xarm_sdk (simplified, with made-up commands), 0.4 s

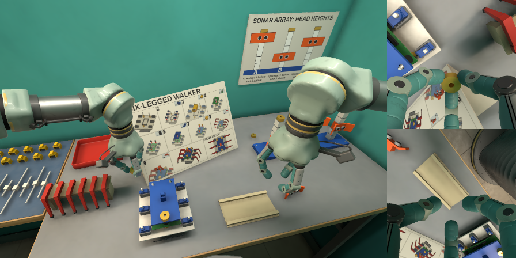R 345 -289 224, 0 0 -100, -34 94 0, 30, tips 0 -23 146, 20 12 147, -20 11 147. L 537 73 132, 0 0 -100, 10 100 0, 19, tips 0 17 146, 16 -9 146, -15 -8 146. Base. Head -13 38. Camera 110 -21 602, 76 -18 -62, -23 -97 0
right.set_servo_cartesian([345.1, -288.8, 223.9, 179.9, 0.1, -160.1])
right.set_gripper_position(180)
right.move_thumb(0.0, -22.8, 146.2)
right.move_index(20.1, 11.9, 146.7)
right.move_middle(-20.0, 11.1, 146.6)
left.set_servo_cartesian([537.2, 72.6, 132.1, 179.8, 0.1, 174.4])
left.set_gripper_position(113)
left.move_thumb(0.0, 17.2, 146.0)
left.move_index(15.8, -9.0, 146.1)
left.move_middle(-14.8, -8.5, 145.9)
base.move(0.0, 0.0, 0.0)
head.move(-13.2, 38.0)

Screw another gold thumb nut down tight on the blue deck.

right.set_servo_cartesian([345.1, -288.9, 223.9, 179.9, 0.2, -160.1])
right.set_gripper_position(177)
right.move_thumb(0.0, -22.9, 146.2)
right.move_index(20.7, 12.5, 146.2)
right.move_middle(-20.1, 11.3, 146.6)
left.set_servo_cartesian([489.7, 20.9, 130.7, 179.9, 0.0, 206.1])
left.set_gripper_position(25)
left.move_thumb(0.0, 7.8, 141.8)
left.move_index(3.3, -2.7, 140.2)
left.move_middle(-4.2, -1.9, 140.1)
base.move(0.1, 0.1, 0.0)
head.move(-13.3, 38.0)
